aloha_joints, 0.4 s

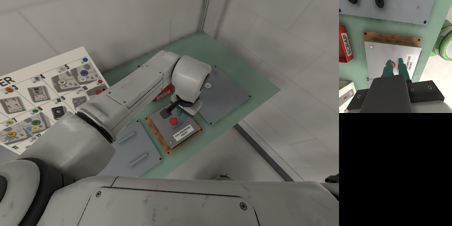R joints -61 83 109 126 -73 -79 6, 635 -4 88, 0 0 -100, -96 -29 0, 18. Torso joints 508. Base. Head -34 64. Camera 493 160 540, 36 -25 -90, -57 -82 0
[-1.064, 1.455, 1.901, 2.196, -1.280, -1.374, 0.100, 0.19, 0.508, 0.000, 0.000, 0.000, -0.602, 1.119]

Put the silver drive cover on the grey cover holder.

[-1.165, 1.449, 1.913, 2.223, -1.263, -1.377, 0.412, 0.19, 0.510, 0.000, 0.000, 0.000, -0.602, 1.119]
